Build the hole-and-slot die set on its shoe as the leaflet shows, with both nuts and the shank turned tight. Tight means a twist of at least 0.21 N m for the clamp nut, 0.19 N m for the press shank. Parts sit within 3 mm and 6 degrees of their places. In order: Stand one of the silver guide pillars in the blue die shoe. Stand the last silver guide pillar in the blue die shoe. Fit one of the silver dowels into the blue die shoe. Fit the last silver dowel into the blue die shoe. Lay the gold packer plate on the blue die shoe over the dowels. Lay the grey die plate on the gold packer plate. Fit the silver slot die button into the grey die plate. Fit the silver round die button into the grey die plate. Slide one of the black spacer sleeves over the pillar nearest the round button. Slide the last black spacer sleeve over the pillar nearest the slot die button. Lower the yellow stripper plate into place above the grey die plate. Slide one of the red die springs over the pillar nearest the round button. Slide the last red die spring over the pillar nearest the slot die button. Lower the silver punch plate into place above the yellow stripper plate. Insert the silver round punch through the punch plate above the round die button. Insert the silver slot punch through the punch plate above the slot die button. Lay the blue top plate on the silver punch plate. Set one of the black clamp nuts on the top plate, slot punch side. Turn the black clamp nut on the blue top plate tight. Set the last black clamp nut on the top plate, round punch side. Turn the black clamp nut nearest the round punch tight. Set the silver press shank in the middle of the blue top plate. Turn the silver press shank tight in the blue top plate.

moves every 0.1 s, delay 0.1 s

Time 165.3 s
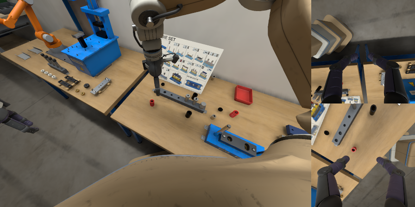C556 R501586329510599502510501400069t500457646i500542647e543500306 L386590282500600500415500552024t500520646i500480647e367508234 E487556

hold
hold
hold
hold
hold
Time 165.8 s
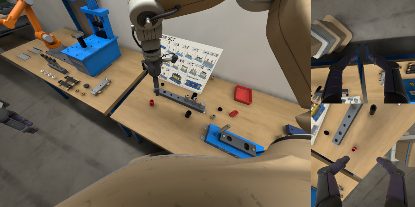C556 R501586329510599502510501400069t500457646i500542647e542500306 L386591282500600500415500552024t500520646i500480647e367508234 E487556

hold
hold
E493500
E471500
E439500
E412500
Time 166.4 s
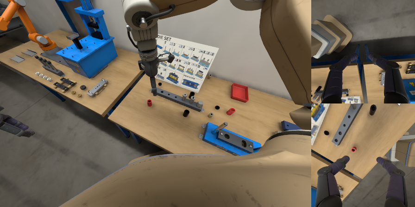C556 R495586329510599503515501401069t500457646i500542647e538500308 L383591276500600500412500547024t500520646i500480647e367508227 E484556

E401500
E414500
E444500
hold
hold
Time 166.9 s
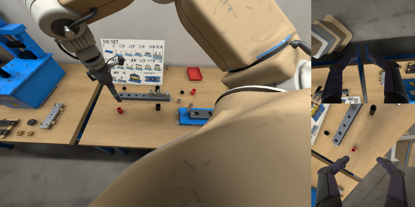C556 R455586319508599507554501416069t500457646i500542647e503500317 L375591225500600500400500508024t500520646i500480647e380508173 E460556

hold
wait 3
L502499500
R502504500e498509501 L502503500e496513502
R502511500e497519503 L502510500e494526501
R502519500e496529504 L501519499e495530501
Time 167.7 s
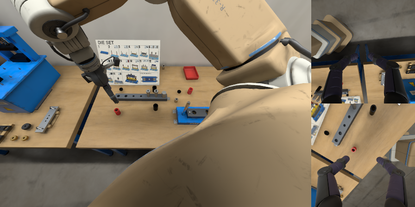C556 R454587318508599507556501417069t500457646i500542647e501500317 L375591222500600500400500506024t500520646i500480647e381509171 E459556

R501524499e496532505 L501524500e498527502
R502528499e496534505 L502526500e498525502
R502524500e496531503 L502523500e499524502
R502521500e497529502 L502521499e499523502
R502521500e497528502 L502520499e499523502
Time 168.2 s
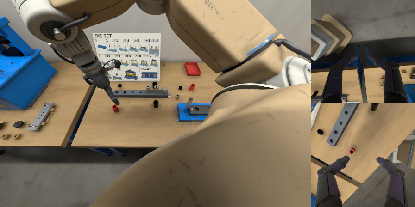C556 R454588317508599507556501417069t500457646i500542647e501505320 L375592222500600500400500506024t500520646i500480647e380512170 E459556

R503521500e497528502 L501521500e499522502
R502521499e497527502 L501521500e499522502
R502521500e497525501 L502520500e499522502
R502518499e498522499 L502516500e499521502
R502509499e499514498 L502508500e500514501
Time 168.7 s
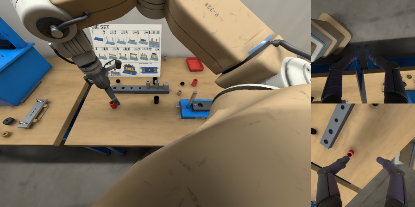C556 R455588317508599507556501417069t500457646i500542647e501507321 L376592221500600500400500506024t500520646i500480647e380512169 E459556

hold
R502498500
hold
hold
hold
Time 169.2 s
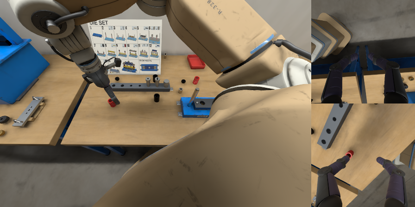C556 R455586316508599507556501417069t500457646i500542647e501506321 L376590220500600500400500506024t500520646i500480647e381511169 E459556

R507499506500505502500t500511500i500489500e508498507
R515498513500510504500t500512500i500488500e520494517
R526497524500519508500t500512500i500488500e537489528
R534497532499525510500t500504500i500493499e551486532
R540496537499530512500t500515497i500478494e561486531
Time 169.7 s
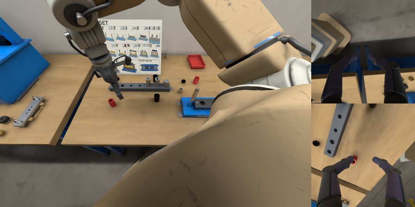C556 R462586323501600506539505408044t500470646i500530647e510503327 L377590220500600500400500506024t500520646i500480647e381511169 E459556

R541496537499531512500t500505499i500492498e562494528
R540496536499530512500t500498501i500504502e562504525 L501499499
R540496537499530512500i500510503e562510521
R540497538499530512500e561514515
R541498539500530512500e559516510
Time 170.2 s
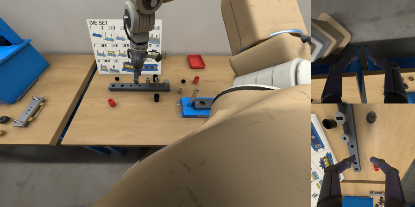C556 R481584343482598509484506401038t500472646i500526646e542501341 L376590220500600500400500506024t500520646i500480647e381512168 E459556

R540500539502529511500e555518505
R539500540505529511500e550519501
R538503540507527510500e544520498
R537504540509525509500e539521497
R537506541511524509500
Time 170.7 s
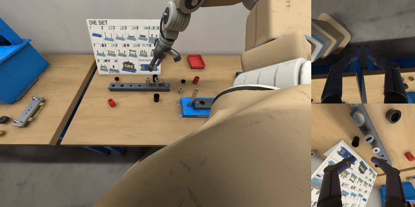C556 R500585364471592527437503422040t500472646i500528647e571511344 L376590220500600500400500506024t500520646i500480647e380511168 E459556

R536508541512524508500
R536508541512524508500
R535508541512523508500
R531509542511521507500
R528510544511519506500
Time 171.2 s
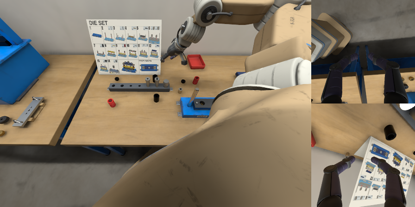C556 R518589387475580555411503455040t500472646i500528647e587523341 L376590220500600500400500506024t500520646i500480647e380512169 E459556

R522511545510516505500
R517513547508513504500
R510514547507508503500
R504515546506505501500
R499515545505503501500
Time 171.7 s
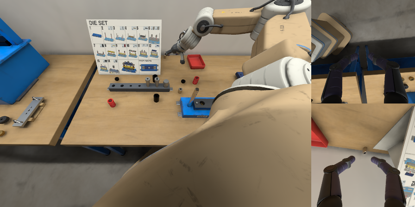C556 R528597411484570569402500478040t500472646i500528647e588530341 L376590220500600500400500506024t500520646i500480647e380512168 E459556

R495514543504501501500
R490511538e471509514
R485510533502500500500
R481510529
R480508526
